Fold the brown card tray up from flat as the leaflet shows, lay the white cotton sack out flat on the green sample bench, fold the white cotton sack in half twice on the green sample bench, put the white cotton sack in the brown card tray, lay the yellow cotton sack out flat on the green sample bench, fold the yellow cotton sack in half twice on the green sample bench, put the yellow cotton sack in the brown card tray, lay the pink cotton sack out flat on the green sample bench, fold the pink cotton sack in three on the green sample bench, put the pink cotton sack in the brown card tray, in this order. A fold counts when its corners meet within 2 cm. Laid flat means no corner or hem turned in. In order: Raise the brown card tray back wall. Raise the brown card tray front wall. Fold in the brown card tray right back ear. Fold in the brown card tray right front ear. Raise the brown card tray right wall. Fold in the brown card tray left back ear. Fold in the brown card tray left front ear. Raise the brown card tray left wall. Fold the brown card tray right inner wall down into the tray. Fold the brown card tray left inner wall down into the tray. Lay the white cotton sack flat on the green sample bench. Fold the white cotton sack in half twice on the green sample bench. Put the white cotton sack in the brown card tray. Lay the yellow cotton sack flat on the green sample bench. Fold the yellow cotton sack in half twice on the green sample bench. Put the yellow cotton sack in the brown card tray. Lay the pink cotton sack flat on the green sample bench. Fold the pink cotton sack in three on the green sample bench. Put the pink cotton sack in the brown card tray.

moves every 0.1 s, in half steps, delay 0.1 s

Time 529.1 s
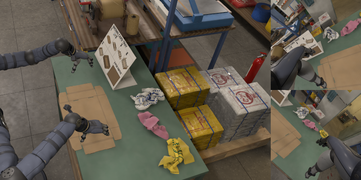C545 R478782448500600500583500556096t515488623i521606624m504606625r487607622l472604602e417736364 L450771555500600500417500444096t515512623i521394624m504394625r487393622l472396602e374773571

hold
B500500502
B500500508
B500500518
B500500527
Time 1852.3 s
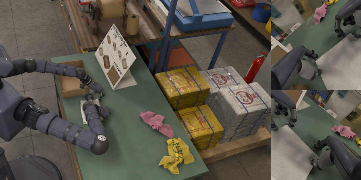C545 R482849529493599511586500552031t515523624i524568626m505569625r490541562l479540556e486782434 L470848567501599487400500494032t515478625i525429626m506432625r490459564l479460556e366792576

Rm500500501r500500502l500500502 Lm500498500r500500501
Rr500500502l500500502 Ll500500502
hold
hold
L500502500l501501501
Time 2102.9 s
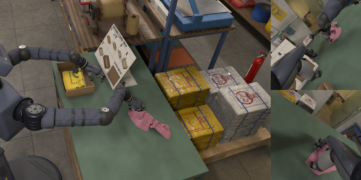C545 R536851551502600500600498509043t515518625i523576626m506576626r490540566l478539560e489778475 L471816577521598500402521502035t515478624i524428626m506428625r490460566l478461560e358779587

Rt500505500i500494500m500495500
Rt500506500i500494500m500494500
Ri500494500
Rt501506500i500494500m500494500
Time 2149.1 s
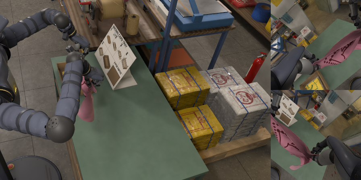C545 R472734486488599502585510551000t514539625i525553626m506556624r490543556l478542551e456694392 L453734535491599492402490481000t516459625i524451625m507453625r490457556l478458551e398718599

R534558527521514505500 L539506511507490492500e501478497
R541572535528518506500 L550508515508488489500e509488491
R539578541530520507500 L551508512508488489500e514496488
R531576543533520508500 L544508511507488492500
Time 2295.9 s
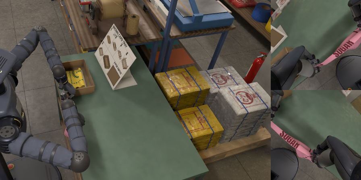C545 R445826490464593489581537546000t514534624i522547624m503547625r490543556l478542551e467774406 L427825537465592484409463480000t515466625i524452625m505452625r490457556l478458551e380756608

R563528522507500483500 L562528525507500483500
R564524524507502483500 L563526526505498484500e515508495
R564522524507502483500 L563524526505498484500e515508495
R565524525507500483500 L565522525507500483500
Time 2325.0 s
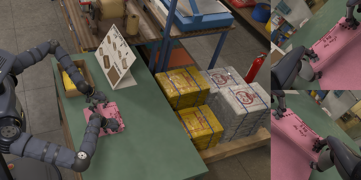C545 R498851507502600503585497552032t515519624i524565626m506567625r490540566l479539560e467786413 L479851552503600499403503474034t514481624i524433625m506432625r490459566l478461559e400770597

R508512503t500505500i499493499m500495500 L509510504t501495500i500505500m500505500
R508512503t500505500i499493499m500496500 L507512505t500495500i500505500m500504500
R508512503t500505500i500494500m500496500 L508510507t500496500i500505500m500504500
R510512502t500505500i500495500m500496500 L508510507t500496500i500505500m500504500
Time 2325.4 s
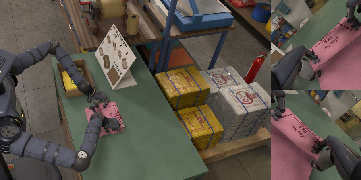C545 R499851507502600503585497552022t515523624i524558625m506562625r490540566l479539560e467786414 L480851552504600499403503474024t515477624i524439625m506438625r490459566l478461559e400770597

R510512502t501505500i500495500m500496500 L509510504t500495500i500505500m500504500
Rt500506500i500495499m500496500 L506512504i500505500m500504501
Rt500506500i500495499m500496500 Lt501495500i500505500m500504501
Rt500507500i500495499m500496500 Lt501494500i500505500m500505500
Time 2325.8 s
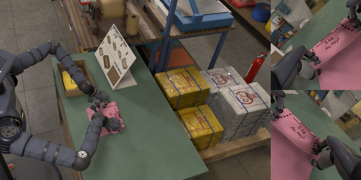C545 R501851508502600503585497552012t515527625i524551626m506556625r490540566l479539560e467786415 L482851553504600499403504474013t514473624i524446626m506443625r490459566l478461559e401770597

R503514501t500507500m500496501 Lt501493500i500505499m500503500
Rt500502500m500495500 L499512503t501495499i499502499
R502514499t500502499m500494500 Lt501490498i499503499m499504499r500500499l501500499
R502514499t500509498i499498499m500497498r500500499 L502512504t501486496i499504498m499507497r500500497l501500497
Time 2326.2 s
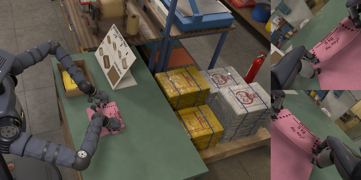C545 R501850508502600503585496552006t515529626i524547625m507553626r490540566l479539560e467786415 L481850553504600499403504474007t515471625i524452625m507445626r490459566l478461559e401770597

Rt501515497i498496499m499496498r500500498l500500498 Lt501486496i499505498
Rt501519496i498495498m499495497r500500497l501500497 Lr500500497l501500497
Rt501516496r500500497 Lr500500497l501500498
Rr500500497l501501497 Ll500500498
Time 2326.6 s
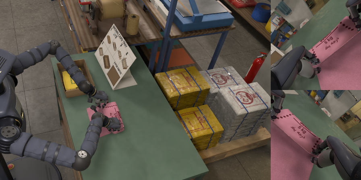C545 R501850508502600503585496552002t516532625i524547625m506551625r490540565l479539559e467786415 L481851553504600499403504474002t515468624i524452624m506449624r490460563l479461557e401771597

Rr500500497 Lr500500497l500500498
Rr500500497l500500498 Ll500500498
Rr500500497l500500498 Lr500499497l500499498
Rt501517495m500495498l500500498 Lt501487496i498505498m500504498
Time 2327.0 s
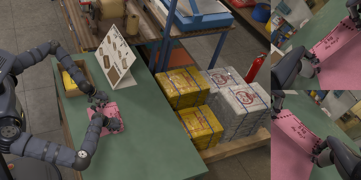C545 R501850508502600503585497552001t516532625i524547625m506550625r491540560l479540555e467786415 L481851553504600499403504474002t515468624i524452625m506449624r491460559l479461553e401771597

Rt502524492i496491496m499492496r499501498l500501498 Lt502480493i497508496m500507496l500499499
R502512499t502526490i496489495m499491495r499501498l500501498 L502508504t503477492i497510496m499508496r499499499l500499499
R502510499t502526490m499491495 L502506504i497510496r499499499
R501504497t502526490r500501498l500501499 L501502502m499508496l500499499
R498490496499500503500i494490496l500501499 L498488501499500503500t502476491m500509496r500499499l500499499
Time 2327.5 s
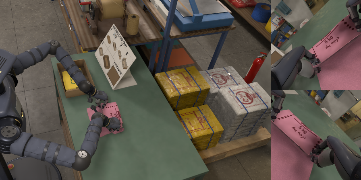C545 R501851508502600503585497552000t516534625i526547625m507549624r490541557l479541552e467786415 L481851553504600499403503474000t515467624i525453625m505450624r490458557l478459552e401770597

R496474497499502503500m498491495r500501499 L496470502i495510496
R494458496499502503500r500502499 L496456500499500503500t502475491m499509496r500499499
R490450494498502505500t502526490 L492450497497502504500i495511495
R486444494498500505500 L489444497498502505500
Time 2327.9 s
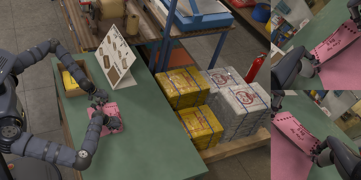C545 R500846507500600502586499551000t515534625i525547624m506548624r490542556l478542551e467784414 L481845553502600498403501474000t515467624i523453624m507451624r490457556l478458551e400767598

R483442493496500506500 L484440495497500508500m499509496e488456504
R479438490497502508500e503462492 L478438493497500508500
R477434489497502508500e502458490 L476434492497500508500
R474432489496500506500 L476434492497502508500t504474490
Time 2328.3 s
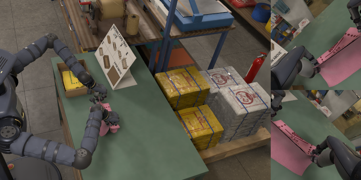C545 R497835506496600501586503551000t515534625i525547625m505548624r490543556l478542551e468777412 L478834552498600497403497475000t513467625i518453624m507452624r490457556l478458551e397759599

R474436489495500507500 L476436492496502509500
R482448491497500508500 L481446494496500506500
R487462493496500506500 L487462496498500505500
R493478495 L492480497
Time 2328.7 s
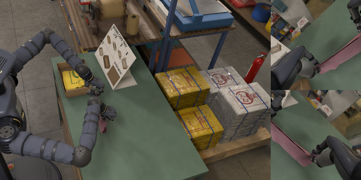C545 R491820504490600499586509550000t515534625i525547625m505548624r490543556l478542551e468770411 L472819550492600494403491476000t513467625i518453624m508453624r490457556l478458551e393752600

hold
hold
hold
hold
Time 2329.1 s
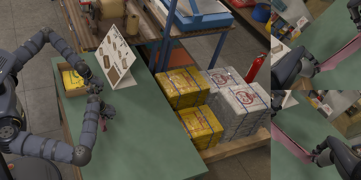C545 R489817504489599498586511550000t515534625i525547625m505548624r490543556l478542551e468769411 L471816549491599494403489476000t513467625i518453624m508453624r490457556l478458551e392751600

hold
hold
hold
hold
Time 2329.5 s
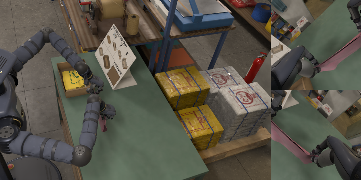C545 R489817504489599498586511550000t515534625i525547625m505548624r490543556l478542551e468769411 L471816549491599494404489476000t513467625i518453624m508453624r490457556l478458551e392751600

hold
hold
hold
hold
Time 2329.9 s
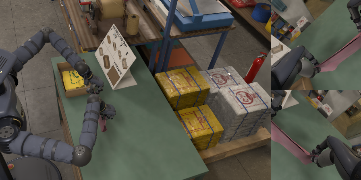C545 R489817504489599498586511550000t515534625i525547625m505548624r490543556l478542551e468769411 L471816549491599494404489476000t513467625i518453624m508453624r490457556l478458551e392751600

hold
hold
hold
R494500496501500502500 L492500497
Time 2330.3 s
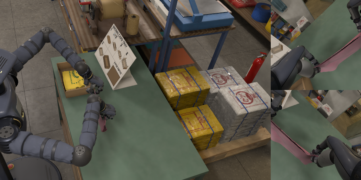C545 R489817504489599498586511550000t515534625i525547625m505548624r490543556l478542551e468769411 L471816549491599494404489476000t513467625i518453624m508453624r490457556l478458551e392751600

R482498491499500503500 L481498494499500503500
R465494484497500504500 L465494489498500505500
R452490480498500505500 L451492482496502506500e481488507
R437490474497500508500e494486480 L439490477497502508500
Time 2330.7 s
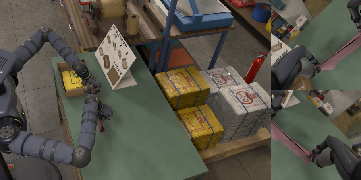C545 R484816501486599497586513550000t515534625i525547625m505548624r490543556l478542551e467768410 L466815547488599493404487476000t513467625i518453624m508453624r490457556l478458551e391750601

R429490471497500511500 L430488473496502509500
R426488468497500511500 L425488471497502511500
R424488469497500511500 L426490473497502511500
R424492469495500512500 L426492473495502512500
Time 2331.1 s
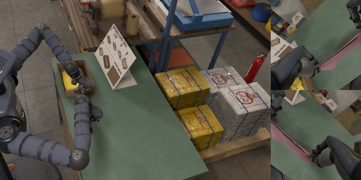C545 R468813495480598495585520549000t515534625i525547625m505548624r490543556l478542551e466766405 L451813541482598490404480478000t513467625i518453624m508453624r490457556l478458551e386748603

R426494470493500513500 L425494471494502514500e480490506
R426498470494500514500e497490490 L425498471495502516500e484488504
R424502469493498517500e497492490 L426502470495502516500e488494504
R424506469492498520500 L426506470493500517500e490498503
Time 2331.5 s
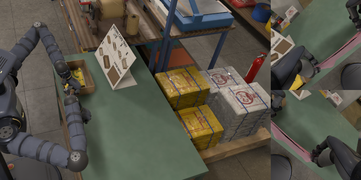C545 R452812489471595492583530548000t515534625i525547624m505548624r490543556l478542551e465765402 L434812535472595487407470480000t513467625i518453624m508453624r490457556l478458551e382746605

R426508470492500520500 L427508472492500520500i501511495e493500504
R433508474493500517500 L434508475494500519500e496498502
R443506477494500514500 L442508478495500516500
R460504482495500512500 L458506483495502512500m497508495
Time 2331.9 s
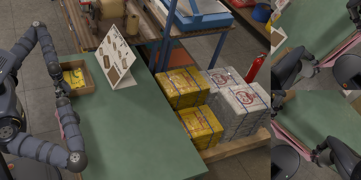C545 R436814483459590487578542546000t515534625i525547624m505548624r490543556l478542551e465765401 L419813529461590482411458482000t514468625i521454624m508452624r490457556l478458551e380745605

R475504490497500508500 L475504490496502506500t503473490
R487502496 L487502496m499509495
L496500500499500503500
hold
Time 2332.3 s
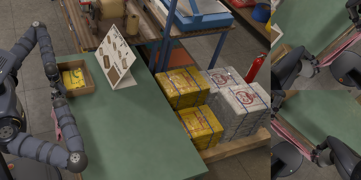C545 R431814481455588486576546546000t515534625i525547624m505548624r490543556l478542551e465765401 L413814527457588481413454483000t514468625i522454624m506452624r490457556l478458551e380746606

hold
hold
R500516500499500503500 L500514500501500502500
R500532500498500505500 L500532500499500503500
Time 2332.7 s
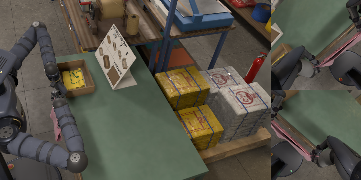C545 R431814481455588486576546546000t515534625i525547624m505548624r490543556l478542551e465765401 L414814527456588481413453483000t514468625i522455624m508453624r490457556l478458551e380746606

R499550498497498508500 L499552498496500506500
R499564498497498508500 L497564499496500509500
R503566501498500505500 L504564503
R511558503 L512558505e515526499
